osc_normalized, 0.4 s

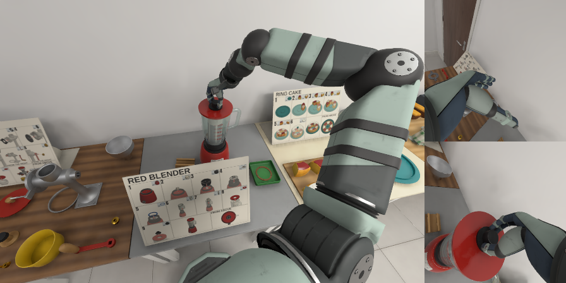R 553 -285 363, 1 0 -100, 100 9 1, 31, tips 13 18 104, 21 61 105, 6 63 105, -8 36 47. L 491 264 693, 55 -77 -33, -70 -64 32, 81, tips 13 10 103, 18 -89 104, 3 -89 105, -11 -90 102. Base. Head -28 49. Camera 122 -37 708, 58 -32 -75, -48 -88 0

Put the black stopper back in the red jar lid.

[0.001, -0.003, -0.001, 0.000, 0.000, 0.000, -0.66, -0.002, -0.093, -0.006, -0.006, 0.072, 0.001, 0.000, 0.054, 0.000, 0.000, -0.009, 0.037, 0.001, -0.005, 0.001, 0.000, 0.000, 0.000, -1.00, 0.000, 0.000, 0.000, 0.000, 0.000, 0.000, 0.000, 0.000, 0.000, 0.000, 0.000, 0.000, 0.000, 0.000, 0.000, 0.000, 0.000]
